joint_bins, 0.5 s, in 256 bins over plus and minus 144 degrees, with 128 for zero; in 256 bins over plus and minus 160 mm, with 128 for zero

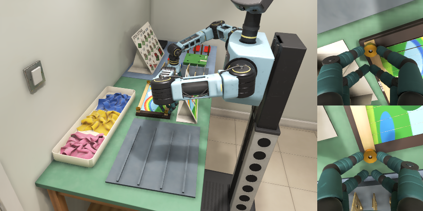R joints 77 73 -98 112 -105 76 -130, 410 -340 51, -1 -8 -100, 99 -14 0, 19, tips 18 -18 131, 19 18 131, -19 9 128, -19 -11 128. L joints 81 17 -103 101 -101 72 73, 377 -25 52, -2 -9 -100, 97 -24 0, 18, tips 19 18 131, 19 -17 131, -19 -8 128, -19 6 127. Torso joints 709. Base. Camera 181 1044 798, 19 -81 -56, -97 -24 2

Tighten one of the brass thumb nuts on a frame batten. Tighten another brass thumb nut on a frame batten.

125 128 132 128 132 129 180 10 128 125 130 128 133 131 128 133 131 128 122 131 130 127 126 128 132 130 75 11 127 132 129 128 121 130 128 123 130 128 133 130 128 128 128 128
